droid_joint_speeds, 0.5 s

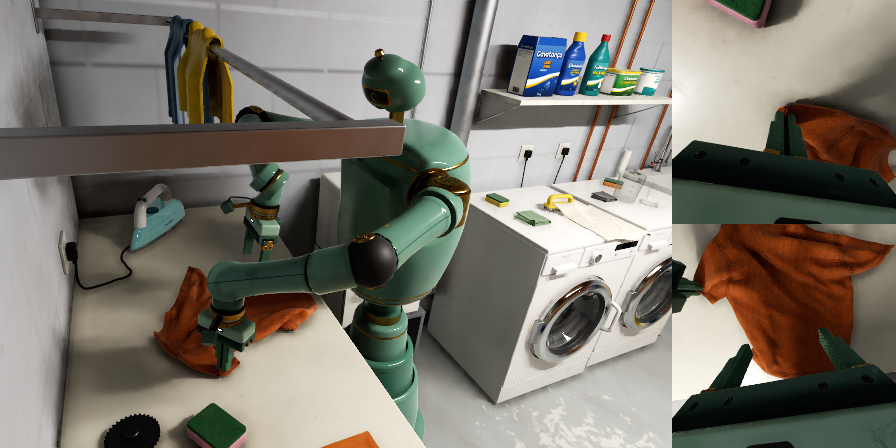R joints 108 5 -103 96 -116 93 59, 429 42 1060, 16 -1 -99, 6 -100 2, 93. L joints 94 35 -113 81 -112 76 67, 545 227 928, 8 0 -100, 65 -76 5, 3. Torso joints 380. Base. Camera 687 967 1638, -41 -80 -44, -91 41 9

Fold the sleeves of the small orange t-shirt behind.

[-0.23, -0.32, 0.02, -0.19, -0.03, 0.02, 0.47, 0.38, 0.00, 0.00, 0.00, 0.00, 0.00, 0.00, 0.00, 0.97, 0.000, 0.000, 0.000, 0.000]
